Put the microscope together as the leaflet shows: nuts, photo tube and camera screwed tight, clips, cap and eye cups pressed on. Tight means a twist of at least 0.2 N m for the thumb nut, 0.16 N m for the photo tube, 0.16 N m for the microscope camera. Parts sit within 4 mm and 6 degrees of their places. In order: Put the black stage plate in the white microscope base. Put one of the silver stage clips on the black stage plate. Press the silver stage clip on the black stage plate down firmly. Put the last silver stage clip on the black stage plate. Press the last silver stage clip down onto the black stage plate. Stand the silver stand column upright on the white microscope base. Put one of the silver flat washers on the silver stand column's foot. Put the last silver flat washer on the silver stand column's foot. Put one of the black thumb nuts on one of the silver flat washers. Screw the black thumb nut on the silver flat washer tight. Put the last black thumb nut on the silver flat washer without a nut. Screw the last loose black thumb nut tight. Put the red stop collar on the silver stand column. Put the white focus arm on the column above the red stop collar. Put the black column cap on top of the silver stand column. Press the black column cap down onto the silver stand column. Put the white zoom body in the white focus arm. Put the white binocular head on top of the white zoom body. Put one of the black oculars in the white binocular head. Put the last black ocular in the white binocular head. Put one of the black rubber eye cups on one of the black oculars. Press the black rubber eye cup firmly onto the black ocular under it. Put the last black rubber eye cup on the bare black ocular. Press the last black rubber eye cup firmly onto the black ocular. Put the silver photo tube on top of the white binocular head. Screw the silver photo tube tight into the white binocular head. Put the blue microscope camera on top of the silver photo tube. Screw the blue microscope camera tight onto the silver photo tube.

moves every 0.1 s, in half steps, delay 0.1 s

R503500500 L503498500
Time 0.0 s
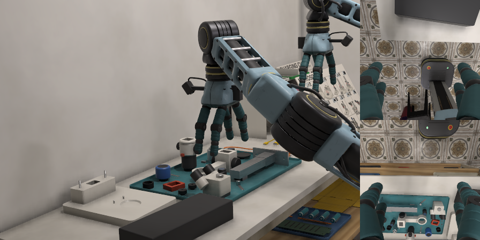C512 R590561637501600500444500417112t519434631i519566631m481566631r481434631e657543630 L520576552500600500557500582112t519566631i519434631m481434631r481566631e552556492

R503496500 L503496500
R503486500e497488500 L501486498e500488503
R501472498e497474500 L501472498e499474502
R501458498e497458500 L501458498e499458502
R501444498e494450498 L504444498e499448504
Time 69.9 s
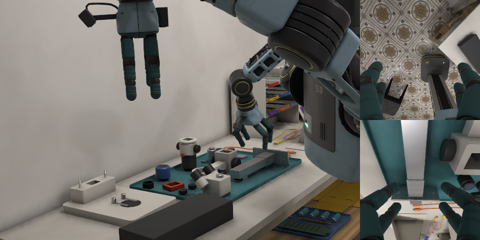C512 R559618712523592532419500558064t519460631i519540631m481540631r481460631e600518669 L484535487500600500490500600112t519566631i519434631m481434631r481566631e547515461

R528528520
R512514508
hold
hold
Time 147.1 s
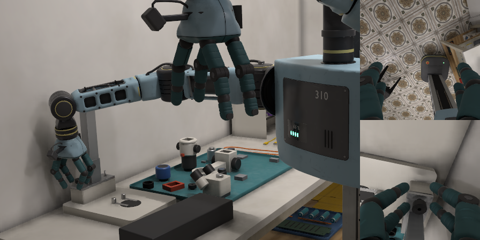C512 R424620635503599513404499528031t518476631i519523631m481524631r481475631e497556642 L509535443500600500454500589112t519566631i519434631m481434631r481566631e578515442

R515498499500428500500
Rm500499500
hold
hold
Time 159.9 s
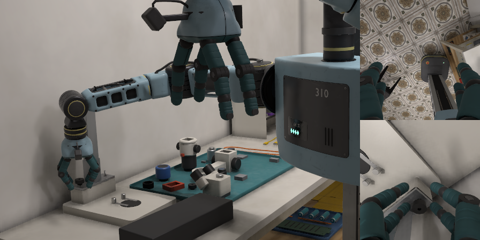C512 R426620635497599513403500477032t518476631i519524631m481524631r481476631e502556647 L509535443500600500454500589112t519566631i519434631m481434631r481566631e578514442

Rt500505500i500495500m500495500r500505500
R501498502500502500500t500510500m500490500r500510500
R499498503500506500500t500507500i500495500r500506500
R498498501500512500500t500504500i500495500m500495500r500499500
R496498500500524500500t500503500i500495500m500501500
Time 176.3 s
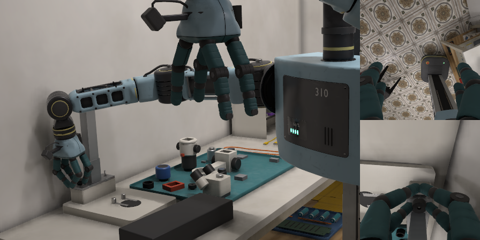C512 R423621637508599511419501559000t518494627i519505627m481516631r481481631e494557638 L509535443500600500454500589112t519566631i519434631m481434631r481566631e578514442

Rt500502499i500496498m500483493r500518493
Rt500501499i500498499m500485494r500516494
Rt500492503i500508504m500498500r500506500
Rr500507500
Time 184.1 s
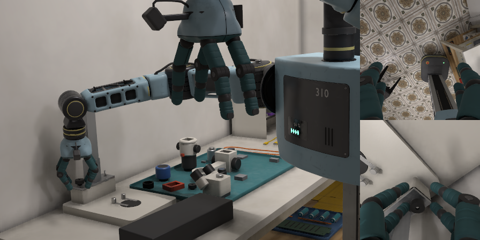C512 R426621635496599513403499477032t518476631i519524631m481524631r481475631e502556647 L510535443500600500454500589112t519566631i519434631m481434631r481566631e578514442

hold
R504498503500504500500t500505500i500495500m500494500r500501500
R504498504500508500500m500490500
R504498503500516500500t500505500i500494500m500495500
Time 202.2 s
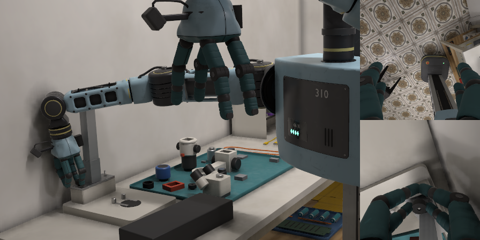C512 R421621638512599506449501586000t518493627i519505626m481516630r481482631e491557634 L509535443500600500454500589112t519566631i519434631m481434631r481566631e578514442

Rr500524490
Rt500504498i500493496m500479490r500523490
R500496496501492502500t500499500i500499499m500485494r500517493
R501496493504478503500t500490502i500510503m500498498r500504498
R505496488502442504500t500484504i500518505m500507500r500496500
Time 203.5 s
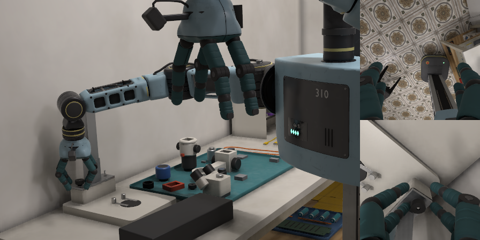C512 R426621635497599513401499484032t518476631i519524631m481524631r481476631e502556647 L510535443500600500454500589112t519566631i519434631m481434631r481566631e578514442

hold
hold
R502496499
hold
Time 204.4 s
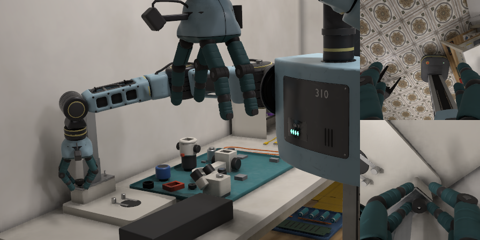C512 R426621635497599514402499479020t518485631i519520631m481518631r481480632e502556647 L509535443500600500454500589112t519566631i519434631m481434631r481566631e578514442

R493496499500556500500i500495500e476496479
R487496500500592500500t500501500i500497499m500496499r500506499
R481498503500620500500t500507497i500488495m500485495r500517495
R481498507501630502500t500513493i500479489m500475489r500527489
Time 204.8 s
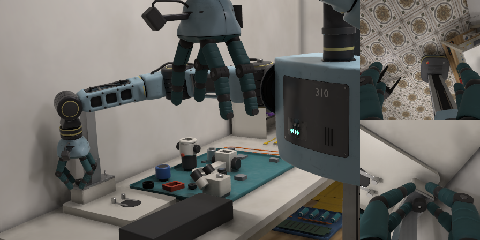C512 R425620635502599513401500514014t518486631i519515631m481518631r481480631e499556645 L509535443500600500454500589112t519566631i519434631m481434631r481566631e578514442

R483498511501634502500t500515492i500477488m500473486r500529486
R487498513501626502500t500509496i500487493m500475488r500527487
R492498511501592502500t500506498i500491496m500477490r500525489
Rt500505498i500492496m500478490r500524489
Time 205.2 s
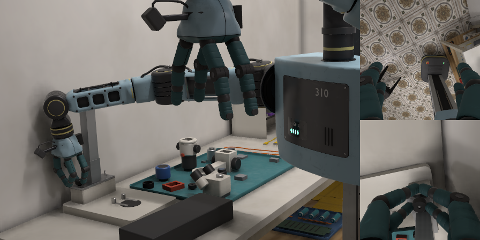C512 R422621637511599508437500578000t518493627i519505626m481516630r481482631e493557637 L509535443500600500454500589112t519566631i519434631m481434631r481566631e578514442

Ri500493497m500479491r500523490
Rt500504498i500494497m500481491r500522491
Rt500503499i500495498m500482493r500520492
Rt500502499i500496498m500483493r500519492
R501498497500496500500t500501500i500498499m500485494r500517493
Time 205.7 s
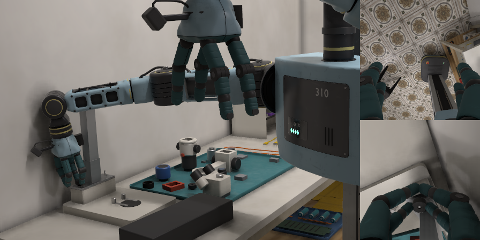C512 R422621638511599507448500586000t518493628i519505626m481516630r481482631e492558635 L509535443500600500454500589112t519566631i519434631m481434631r481566631e578514442

R498500496500492500500t500494502i500506502m500494498r500508497
R501502493500466500500t500486503i500515504m500504500r500498500
R507502487500426500500t500484503i500518504m500507500r500495500
R515500486500390500500m500508501r500495500e525488537
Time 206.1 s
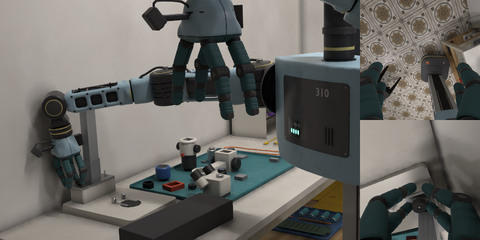C512 R421621637511599508440500580013t518484630i519513629m481519631r481480631e492558635 L510535443500600500454500589112t519566631i519434631m481434631r481566631e578514442

R521498487500370500500r500495500
R527496491500362500500m500502500r500498500
R529496495500362500500
R523498497500386500500r500501500
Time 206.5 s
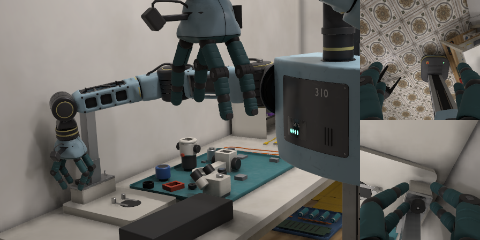C512 R424621635502599514402499519032t518476631i519524631m481524631r481475631e497556642 L509535443500600500454500589112t519566631i519434631m481434631r481566631e578514442

R515498499501428497500
hold
hold
hold
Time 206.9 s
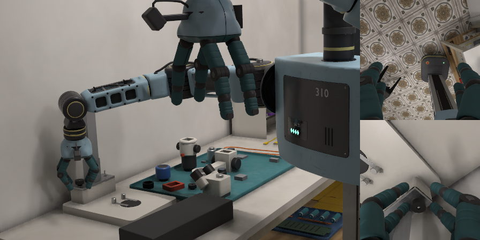C512 R426621635497599514403500478032t518476631i519524631m481524631r481476631e502556647 L509535443500600500454500589112t519566631i519434631m481434631r481566631e578514442

hold
R504498500498502501500t500505500i500495500m500495500r500506500
R504498500498506501500i500490500m500490500r500510500
R503498501498512501500t500505500m500496500r500505500
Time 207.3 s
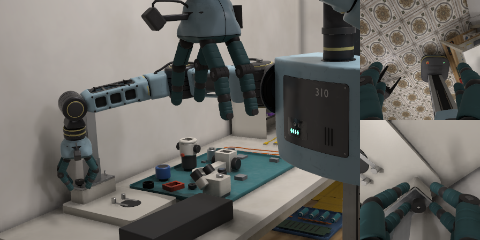C512 R426621635497599514403500478028t518478631i519522631m481522631r481478631e502556647 L509535443500600500454500589112t519566631i519434631m481434631r481566631e578514442

R499498498498524501500t500505500i500496500m500495500r500499500
R493498499500558500500t500505500i500497500m500501500
R485498501500594500500t500506498i500492497m500490497r500512496
R481498503500620500500t500512494i500480491m500478490r500525490
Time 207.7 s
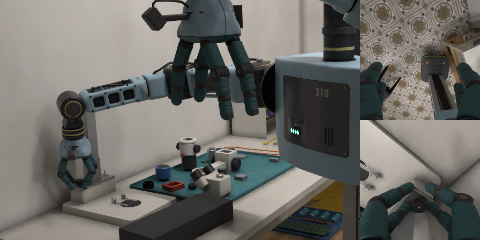C512 R425621635500599513400500498014t518484631i519515631m481519631r481478632e501556646 L509535443500600500454500589112t519566631i519434631m481434631r481566631e578514442

R480498505501630502500t500517491i500473485m500469484r500534483
R480498510501632502500t500512494i500481489m500473486r500531485e459502449
R484496513501626502500t500507496i500488493m500475487r500529486
R487496509503590501500t500506497i500490494m500477488r500528487
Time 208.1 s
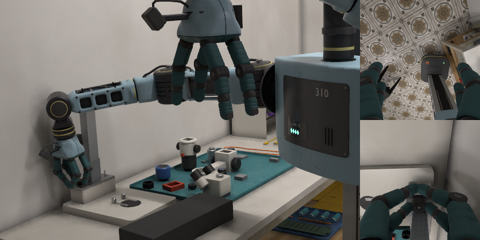C512 R422621637509599509425501566000t518492627i519503626m481515630r481481631e494557639 L510535443500600500454500589112t519566631i519434631m481434631r481566631e578514442

R493496504503550501500t500505498i500491495m500478489r500527488
Rr500526488
R499496498
Rm500478490
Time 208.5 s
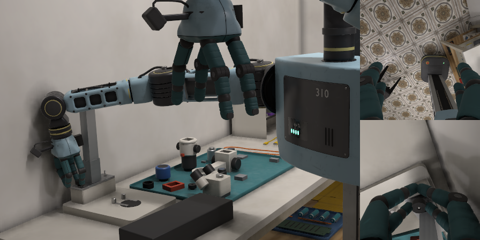C512 R422621638512599507449500586000t518491627i519503626m481515630r481481631e491557634 L510535443500600500454500589112t519566631i519434631m481434631r481566631e578514442

Ri500492496r500526489
R498496496499496503500t500504498i500494497m500481491r500523490
R498496492499494503500t500496501i500505501m500491496r500512495
R498496492499488503500t500488503i500517504m500504500r500500499
R499496489499480503500t500486504i500520505m500508501r500495500
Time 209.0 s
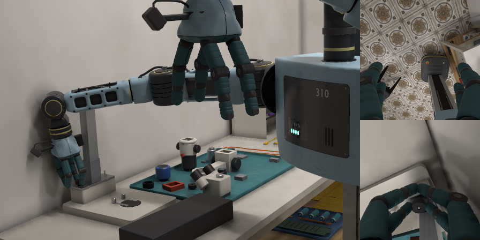C512 R421621638511599507449500586000t518490628i519504626m481516630r481481631e491557634 L510535443500600500454500589112t519566631i519434631m481434631r481566631e578514442

R504496489501456502500m500508501r500494500
R512496487500422500500i500509502
R520496490500392500500t500498500m500503500r500498500
R524498490500376500500m500501500
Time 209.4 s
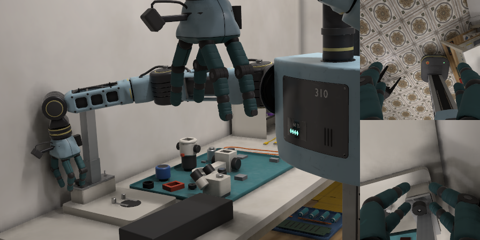C512 R421621636509599510431499573029t518477631i519522631m481524631r481476631e493557637 L509535442500600500454500589112t519566631i519434631m481434631r481566631e578514442

R521498492500394500500
R515500495500434500500m500499500
R507498496499470498500
hold
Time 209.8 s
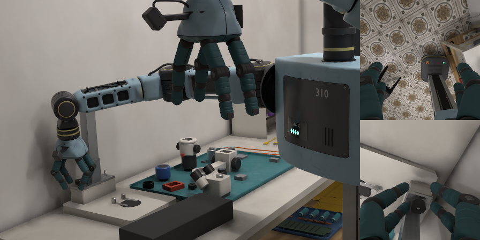C512 R424621635501599513402499520031t518476631i519523631m481525631r481475631e498557643 L510535443500600500454500589112t519566631i519434631m481434631r481566631e578514442

hold
hold
R506500499502504499500t500505500i500495500m500495500r500506500
R509500500r500510500
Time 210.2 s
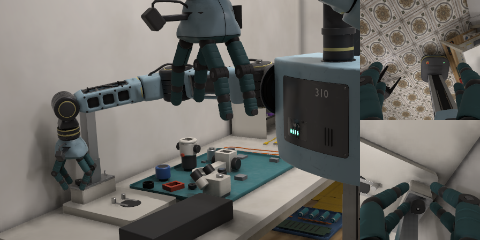C512 R424621635502599513401500516031t518476631i519524631m481524631r481476631e498557643 L509535443500600500454500589112t519566631i519434631m481434631r481566631e578514442

Rt500505500i500495500m500495500r500507500
Rt500505500i500495500m500495500r500502500
Rt500505500i500495500m500499500r500498500
Rt500503499i500496499m500494498r500506498
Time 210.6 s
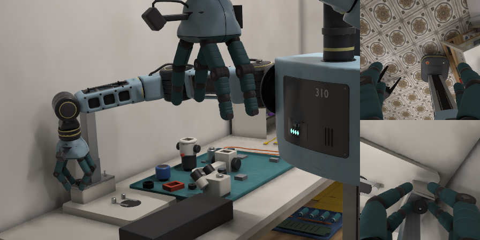C512 R425621635502599513402500518020t518482631i519518631m481520632r481481631e498557643 L509535443500600500454500589112t519566631i519434631m481434631r481566631e578514442

Rt500508496i500487494m500484493r500517493
Rt500514493i500478489m500474488r500527488
R504498498i500479489m500473487r500527487
Rt500508496i500487493r500527487
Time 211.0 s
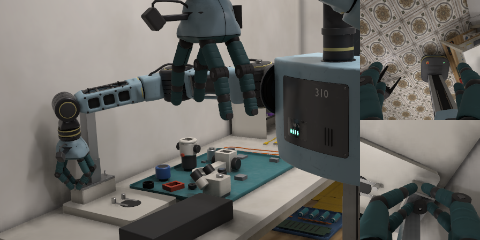C512 R425621635502599513402500518000t518492628i519506627m481518631r481483631e498557643 L509535443500600500454500589112t519566631i519434631m481434631r481566631e578514442

R502498499501506502500t500506497i500490495m500474488r500526488
R500496500501518502500i500491495m500475488r500525488
R495496503500544500500t500505498m500476489r500524489
R487496506500578500500i500492496e472496467
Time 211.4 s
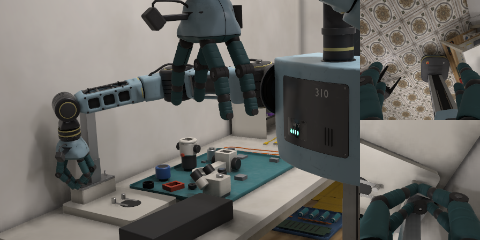C512 R425621635502599514402499521000t518493627i519504626m481518631r481483630e498557643 L509535443500600500454500589112t519566631i519434631m481434631r481566631e578514442

R485496510500606500500
R485496514501622502500t500505498m500477490r500523490
R489496514501606502500t500504498i500493496
R496496509501566502500m500478490r500523490
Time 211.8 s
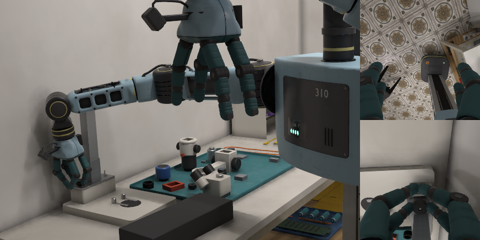C512 R422621636509599510426500567000t518492627i519504626m481518631r481483631e493557637 L509535443500600500454500589112t519566631i519434631m481434631r481566631e578514442

hold
Ri500494497m500479491r500522490
hold
Ri500493497r500523490
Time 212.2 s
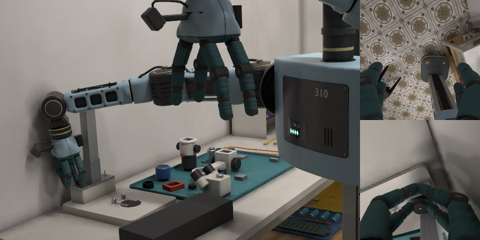C512 R421621637511599507449500586000t518492627i519504626m481517631r481483631e492557635 L509535443500600500454500589112t519566631i519434631m481434631r481566631e578514442

Ri500494497r500522490
Rt500499500i500499499m500485494r500516493
R504496498502496499500t500491502i500511503m500497498r500503498
R505496497502488499500t500485504i500519505m500505500r500494500
R506496495500474500500t500486503i500518504m500507500r500493500
R512496492500440500500i500512503m500506501r500493501
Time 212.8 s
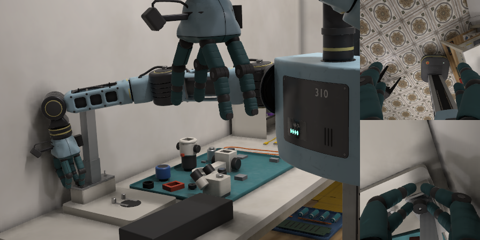C512 R421621637511599508447499585012t518484629i519512628m481519630r481481631e492557635 L509535443500600500454500589112t519566631i519434631m481434631r481566631e578514442

R516496487500408500500r500497500
R521498487500384500500m500501500r500499500
R523496488500382500500i500501500
R519498493499412498500
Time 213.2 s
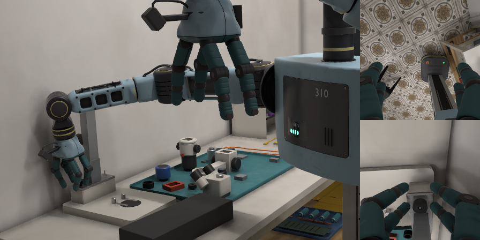C512 R423621636507599512415499553032t518476631i519523631m481525631r481476631e495557640 L509535443500600500454500589112t519566631i519434631m481434631r481566631e578514442

hold
hold
R502498499500496500500
hold
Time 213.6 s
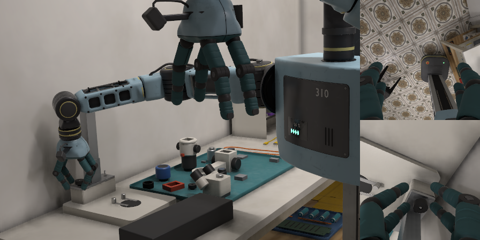C512 R425621635502599514402500518032t518476631i519524631m481524631r481476631e498557644 L510535443500600500454500589112t519566631i519434631m481434631r481566631e578514442

hold
hold
R504496498t500510500i500495500m500490500r500510500
R504496496
Rt500505500i500495500m500496500r500505500
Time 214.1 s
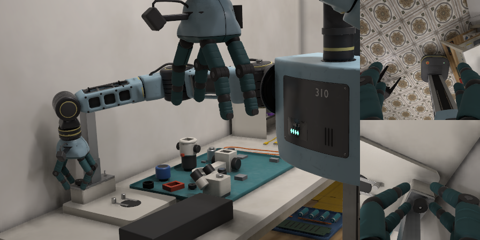C512 R425621635502599514402500517025t518480631i519522631m481520631r481480631e499556644 L509535443500600500454500589112t519566631i519434631m481434631r481566631e578514442

Rt500503500i500495500m500501500
Ri500495500
Rt500502499i500497499m500494498r500505499
Rt500507497i500489496m500484495r500514495
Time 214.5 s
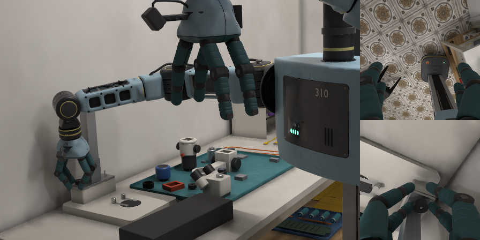C512 R425621635502599514402500517015t518485631i519516631m481521632r481482631e499556644 L509535443500600500454500589112t519566631i519434631m481434631r481566631e578514442

Rt500513494i500481491m500475490r500523490
Rt500514493i500479489m500472487r500525487
Rt500508496i500487493m500474488r500524488
R500498500500508500500t500504498i500493496m500477490r500521490
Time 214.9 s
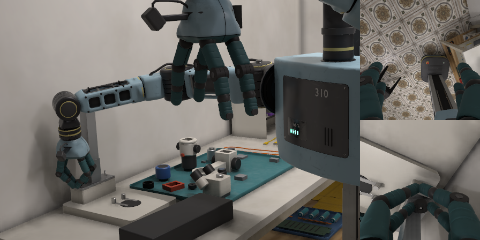C512 R425621635502599514402500517000t518494627i519505626m481519631r481484631e499556644 L509535443500600500454500589112t519566631i519434631m481434631r481566631e578514442

R496500500499518498500t500503499i500494497m500478491r500520491
R490500503499544498500t500503499i500495497m500479491r500519492
R485500505500578500500t500503499i500495498m500479492r500519492
R483500511500606500500t500503499m500480492r500519492e470500457
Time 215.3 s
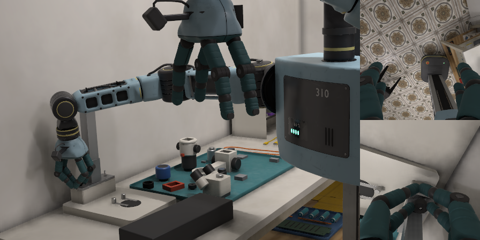C512 R424621635505599513405501532000t518493627i519505626m481518631r481484631e497557642 L510535443500600500454500589112t519566631i519434631m481434631r481566631e578514442

R484500513501622502500t500502499i500496498m500481492r500519492
R488498513501606502500m500482493r500518492
R494500510501568502500i500497498r500517493
Rm500483493
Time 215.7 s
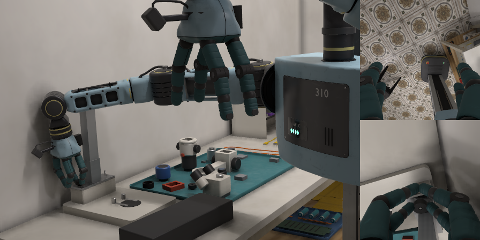C512 R421621637512599507443501582000t518493627i519505627m481518631r481483631e492557635 L509535443500600500454500589112t519566631i519434631m481434631r481566631e578514442

Rm500482493
Ri500495498r500519492
Rt500503499m500481492
hold
R504500498501496502500t500498501i500501500m500487495r500513495
R504502498501492502500t500490503i500510503m500498499r500502499
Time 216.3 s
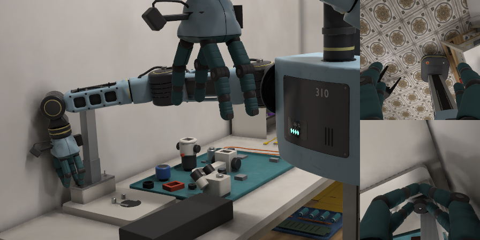C512 R421621637512599507449500586000t518493627i519506627m481518631r481483631e491557634 L510535443500600500454500589112t519566631i519434631m481434631r481566631e578514442

R505502497501484502500t500484503i500517504m500505500r500494500
R507502496501472502500t500486502i500516504m500506500r500492500
R512500492500440500500t500492501m500506500r500492500
R517498489500408500500m500503500r500496500
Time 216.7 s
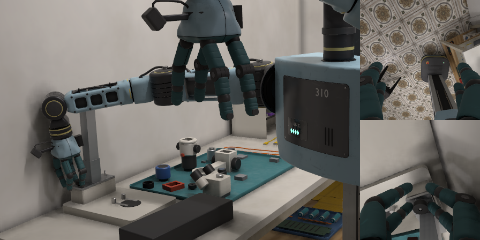C512 R421621637510599508443499582024t518479630i519519630m481522631r481479631e492557635 L509535443500600500454500589112t519566631i519434631m481434631r481566631e578514442

R521496487500384500500r500499500
R524496490500382500500
R519496493499414498500i500501500m500499500r500501500
R511496495499452498500
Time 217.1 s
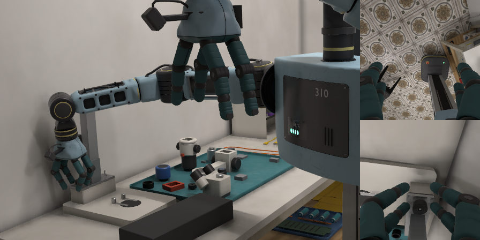C512 R424621635504599513407499537031t518476631i519523631m481525631r481475631e497557642 L509535443500600500454500589112t519566631i519434631m481434631r481566631e578514442

hold
R502498499
hold
hold
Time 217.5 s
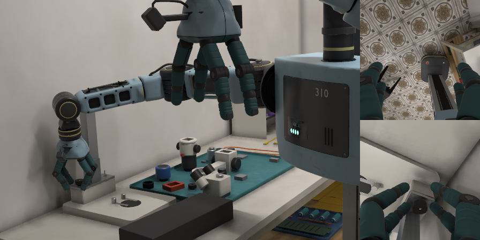C512 R425621635502599513401500516032t518476631i519524631m481524631r481476631e498557644 L509535443500600500454500589112t519566631i519434631m481434631r481566631e578514442

R504496500500502500500t500505500i500495500m500490500r500510500
R503496501500504500500
Ri500495500m500496500r500505500
Rt500505500i500495500m500501500r500499500
Ri500495500
